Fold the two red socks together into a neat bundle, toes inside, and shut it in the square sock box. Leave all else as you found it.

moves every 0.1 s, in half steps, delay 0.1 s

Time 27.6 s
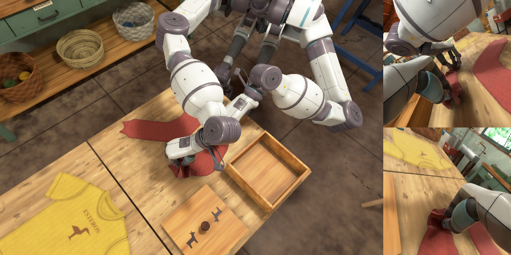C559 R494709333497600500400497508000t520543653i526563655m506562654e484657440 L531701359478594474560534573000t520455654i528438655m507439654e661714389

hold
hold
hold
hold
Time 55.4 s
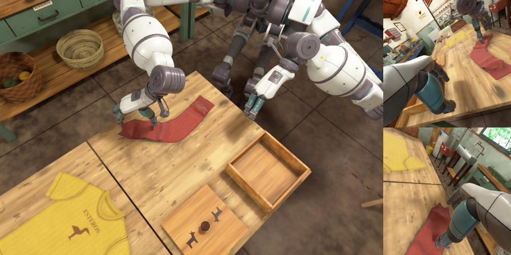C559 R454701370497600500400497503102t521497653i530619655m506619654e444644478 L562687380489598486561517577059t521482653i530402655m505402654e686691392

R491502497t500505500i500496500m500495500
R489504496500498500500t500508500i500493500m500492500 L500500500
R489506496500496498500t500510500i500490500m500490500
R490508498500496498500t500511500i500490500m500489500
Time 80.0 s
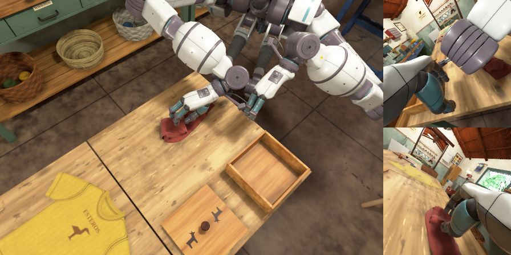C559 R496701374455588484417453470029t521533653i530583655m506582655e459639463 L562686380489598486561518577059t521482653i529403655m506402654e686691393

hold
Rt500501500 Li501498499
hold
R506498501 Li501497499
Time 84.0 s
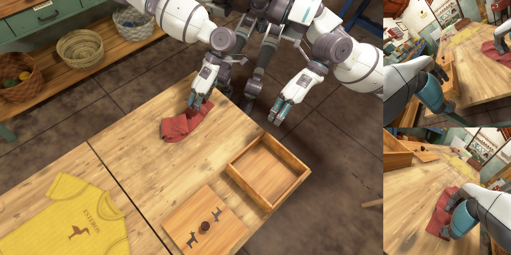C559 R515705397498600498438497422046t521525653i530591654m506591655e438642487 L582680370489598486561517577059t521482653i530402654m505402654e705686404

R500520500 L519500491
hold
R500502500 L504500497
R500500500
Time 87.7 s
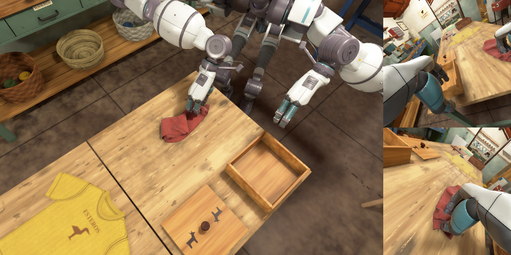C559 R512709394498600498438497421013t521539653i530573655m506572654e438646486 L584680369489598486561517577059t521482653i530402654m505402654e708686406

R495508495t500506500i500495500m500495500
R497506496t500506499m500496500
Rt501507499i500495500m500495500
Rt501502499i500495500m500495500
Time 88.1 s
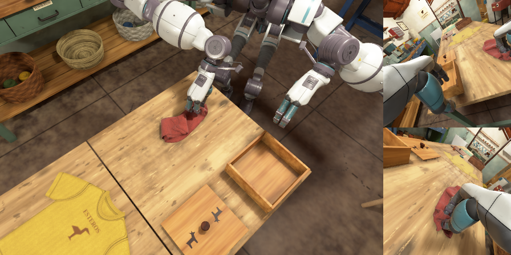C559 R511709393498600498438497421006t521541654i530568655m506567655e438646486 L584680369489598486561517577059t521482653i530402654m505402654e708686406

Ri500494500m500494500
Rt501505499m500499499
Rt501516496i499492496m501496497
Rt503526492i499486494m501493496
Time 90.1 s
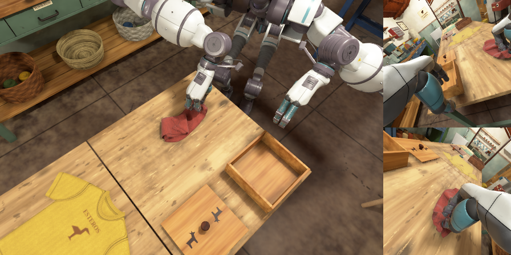C559 R510703391500600501437500422001t521543654i532563654m506565655e438643487 L584680369489598486561517577059t521482653i530402654m506402654e708686406

R489474483505510495500
R489476483505510495500
R488478486504510497500
R486482486504510497500
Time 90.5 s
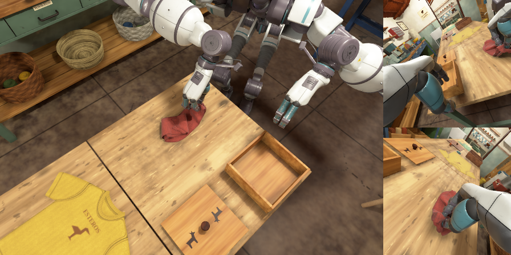C559 R508698388503600504431505427001t521543654i532563654m506565655e440641485 L584680369489598486561517577059t521482653i530402654m505402654e708686406

R487486484503510495500
R487488484504510497500
R487488484502510498500
R490490485502510498500
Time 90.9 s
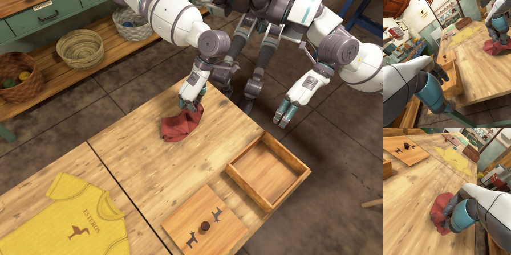C559 R505695385506600506426508433001t520543654i532563654m506565655e441641483 L584680369489598486561517577059t521482653i530402654m505402654e708686406

R492494487502508498500e507494493
R492498489502508498500e507490495
R493500493e505496495
R495500497500504500500
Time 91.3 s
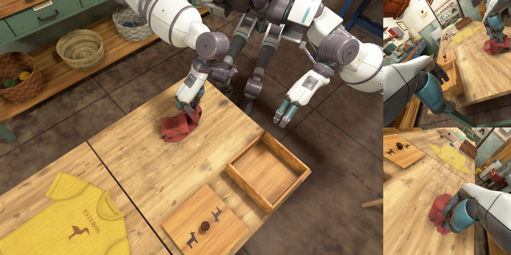C559 R504694383508599507423511437001t520543654i532563654m506565655e442639482 L584680369489598486561517577059t521482653i530402654m505402654e708686406

R500500498500502500500
hold
R500500500
hold
R495500497502504498500
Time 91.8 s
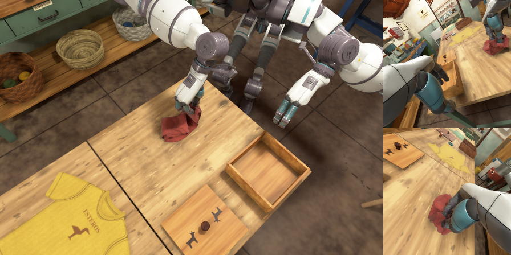C559 R503694382508599507422511438001t520543654i532563654m506565655e443640482 L584680369489598486561517577059t521482653i530402654m505402654e708686406

R491500491503508495500
R486500488503510495500
R482500489503512495500
R480500489503514493500
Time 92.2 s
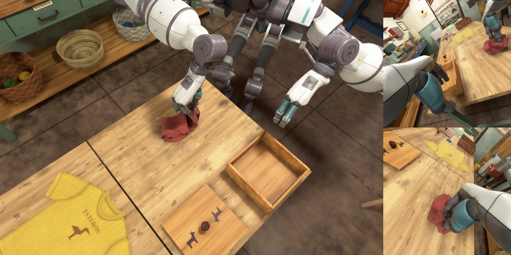C559 R501694381511599508419514443001t520543654i532563654m506565655e443640481 L584680369489598486561517577059t521482653i530402654m506402654e708686406

R478500487503516493500
R476500486505516491500
R474500486505516491500
R472500486505516491500
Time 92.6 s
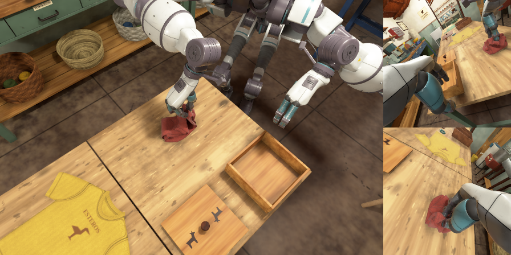C559 R497694378519598510414521453001t520543654i532563654m506565655e443642480 L584680369489598486561517577059t521482653i530402654m505402654e708686406

R472502486504516489500
R472506486504516489500
R472510488504516489500
R472512490504514489500
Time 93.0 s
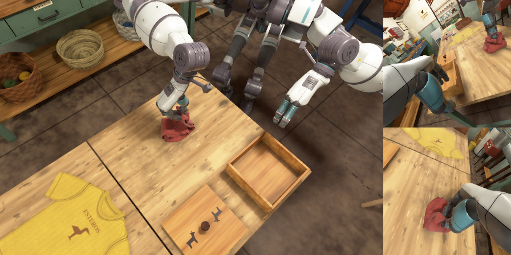C559 R491695375528596511411530465001t519543654i532563654m506565655e443645479 L584680369489598486561517577059t521482653i530402654m505402654e708686406

R472512492504512489500
R475514494504512489500
R477514495502512490500
R481512497503510491500
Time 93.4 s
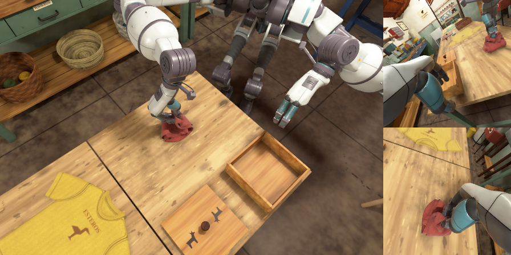C559 R486697373537592511411538474000t519543654i532562654m506565655e441648479 L584680369489598486561517577059t521482653i530402654m505402654e708686406

R486508498501506494500
R491506497501504496500
hold
R500500500500500500500
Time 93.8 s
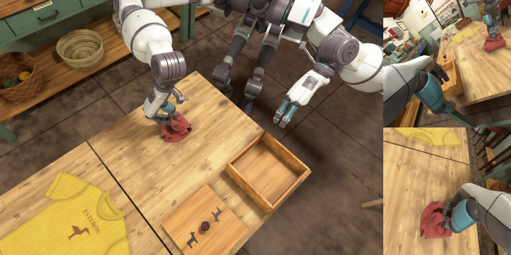C559 R483699373541591510412542479000t519543654i532562654m506565655e441650479 L584680369489598486561517577059t521482653i530402654m505402654e708686406

hold
R500500500 L500500500
R498502498502498498500
R495504495501496494500
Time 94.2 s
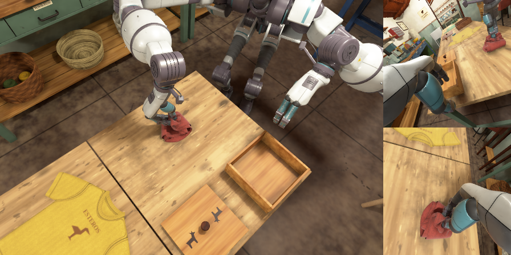C559 R483699373541591510412542478000t519543654i532562654m506565655e441650479 L584680369489598486561517577059t521482653i530402654m505402654e708686406

R493506491501494492500
R490506489502492490500
R490506489504490489500e502504498
R492506489502490490500
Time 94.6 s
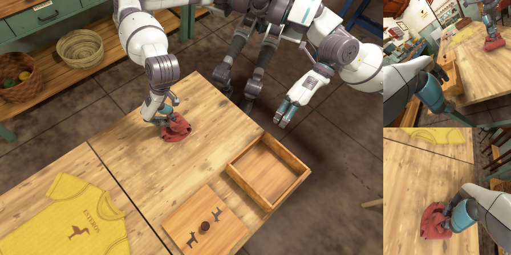C559 R482700371546587514416549475000t519543654i532562654m506565654e441652478 L584680369489598486561517577059t521482653i530402654m505402654e708686406

R492506489502492490500
R492506489502492490500
R493506491503494491500
R495504493501494494500
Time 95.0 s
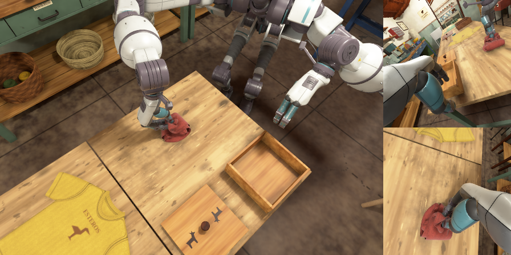C559 R480701369552583520422555470000t519543654i532562654m506565654e442654477 L584680369489598486561517577059t521482653i530402654m505402654e708686406

hold
R500500500500500498500
hold
hold
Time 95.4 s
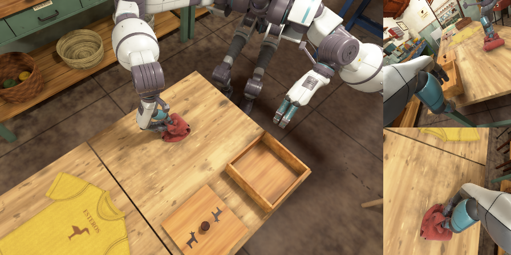C559 R480701368553582521424557469000t519543654i532562654m506565654e442654477 L584680369489598486561517577059t521482653i530402654m505402654e708686406

hold
hold
R496500499t505528490i497487494m500492496
R493500497t503515495i497498498m500501499
R491500495t502498499i498514501m500512500
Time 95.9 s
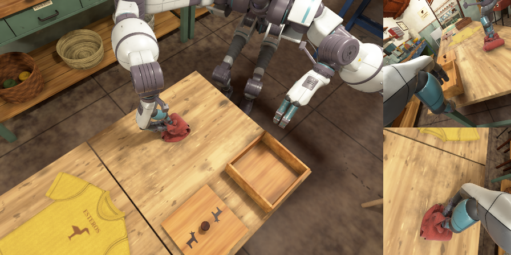C559 R479701368554582521424557469001t519543654i531563654m505565654e442655477 L584680369489598486561517577059t521482653i530402654m505402654e708686406

R491500495t502491500i499517501m501512500
R489500496t502488500i499517500m500516500
R491502497m500510500
R491502497t500497500i500504500m500505500
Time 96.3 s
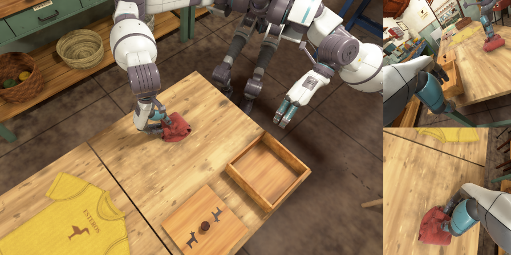C559 R477701367554582521424557469028t521534653i529583654m506582654e442655476 L584680369489598486561517577059t521482653i530402654m505402654e708686406

R491500497
Ri501499500m500499500
R498500500i500499500
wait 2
R500492500499498504500t500499500i500501500m500501500
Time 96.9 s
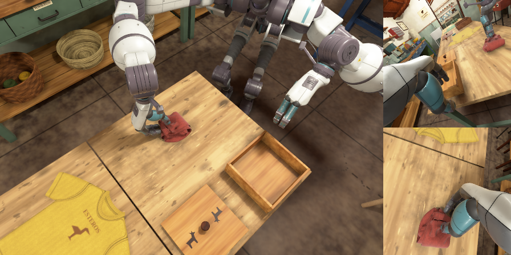C559 R476701367554582521424557469029t521533653i530583655m506582654e442655476 L584680369489598486561517577059t521482653i530402654m506402654e708686406

R502482500497498509500t500496500i500504500m500504500
R504476499496500511500t500492500i500508500m500508500
R504474499496500513500t500490500i500510500m500510500
R502474500496498515500t500489500i500511500m500511500
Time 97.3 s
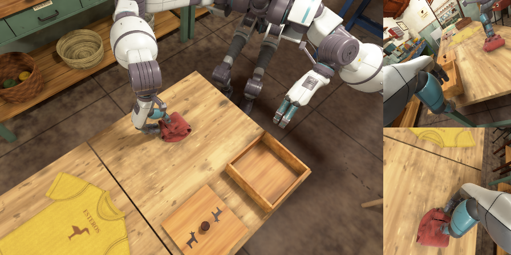C559 R476698367548586519421552468040t521528653i530588655m506588654e443651476 L584680369489598486561517577059t521482653i530402654m505402654e708686406

R504476499494498515500t500491500i500508500m500508500
R504482499494498517500i500505500m500505500
R506488501494498517500
R509494503493498517500
